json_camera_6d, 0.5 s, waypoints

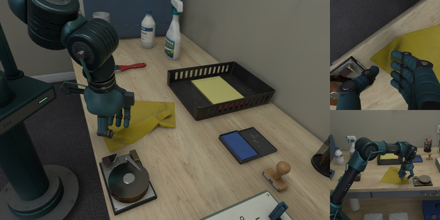R -145 46 589, -4 69 72, 14 -71 69, 22, tips 0 -22 144, 35 19 147, 12 19 146, -12 19 147, -35 19 146. Camera 483, 9 -78 -62
{"arm": {"position": [-0.145, 0.046, 0.589], "rotation": [-0.989, -0.131, 0.068, 0.141, -0.709, 0.691], "gripper": 0.022, "thumb": [0.000, -0.022, 0.144], "index": [0.035, 0.019, 0.147], "middle": [0.012, 0.019, 0.146], "ring": [-0.012, 0.019, 0.147], "little": [-0.035, 0.019, 0.146]}}

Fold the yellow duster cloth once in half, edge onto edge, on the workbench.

{"arm": {"position": [-0.139, 0.066, 0.598], "rotation": [-0.854, -0.380, 0.356, 0.519, -0.669, 0.532], "gripper": 0.022, "thumb": [0.000, -0.022, 0.144], "index": [0.035, 0.019, 0.147], "middle": [0.012, 0.019, 0.146], "ring": [-0.012, 0.019, 0.147], "little": [-0.035, 0.019, 0.146]}}
